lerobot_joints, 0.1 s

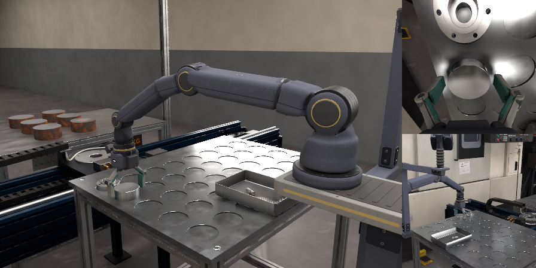R joints -10 78 -4 44 4 58 8, 693 87 12, 0 0 -100, -3 -100 0, 96. Camera -172 654 456, 67 -70 -25, -72 -69 -1
{"j1.pos": -9.8, "j2.pos": 77.7, "j3.pos": -3.6, "j4.pos": 43.9, "j5.pos": 4.3, "j6.pos": 58.4, "j7.pos": 8.5, "grip.pos": 100}

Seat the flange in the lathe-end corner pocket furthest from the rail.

{"j1.pos": -9.8, "j2.pos": 77.0, "j3.pos": -3.6, "j4.pos": 44.4, "j5.pos": 4.3, "j6.pos": 58.6, "j7.pos": 8.5, "grip.pos": 100}
